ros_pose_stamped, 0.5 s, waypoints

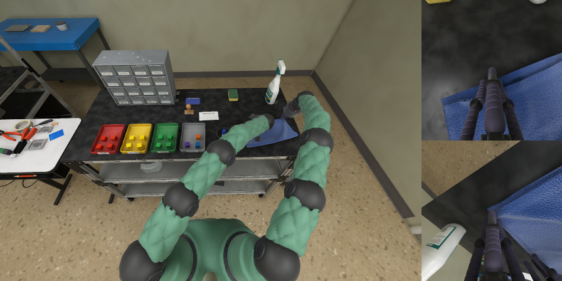R 752 -485 28, 37 0 -93, -92 -8 -37, 13. L 714 -300 21, 64 -8 -76, 23 -93 29, 23. Camera 48 -6 790, 57 -1 -82, -3 -100 0
right_pose: {position: {x: 0.7523, y: -0.4852, z: 0.0283}, orientation: {x: -0.723, y: 0.664, z: -0.138, w: 0.130}}
right_gripper: {position: 0.0133}
left_pose: {position: {x: 0.7143, y: -0.3003, z: 0.0215}, orientation: {x: 0.924, y: 0.162, z: 0.331, w: 0.099}}
left_gripper: {position: 0.0231}

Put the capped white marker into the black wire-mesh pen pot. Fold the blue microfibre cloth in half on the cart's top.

right_pose: {position: {x: 0.7573, y: -0.4926, z: 0.0420}, orientation: {x: -0.724, y: 0.664, z: -0.140, w: 0.128}}
right_gripper: {position: 0.0359}
left_pose: {position: {x: 0.7133, y: -0.2978, z: 0.0302}, orientation: {x: 0.926, y: 0.161, z: 0.328, w: 0.096}}
left_gripper: {position: 0.0291}
